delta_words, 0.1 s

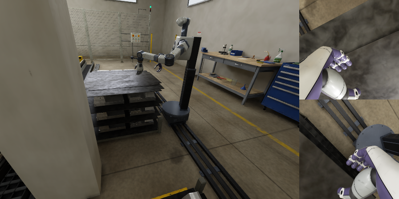R 126 499 1960, -63 70 -34, 62 72 32, 55, tips 15 12 125, 21 82 125, 4 82 125, -12 82 122, -28 85 109. L -145 403 1483, -41 61 68, -31 -79 53, 55, tips 14 -11 125, 21 -82 125, 4 -81 126, -12 -82 122, -28 -84 109. Base. Camera 1315, 2 47 88, 100 -4 0

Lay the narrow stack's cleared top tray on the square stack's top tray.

done
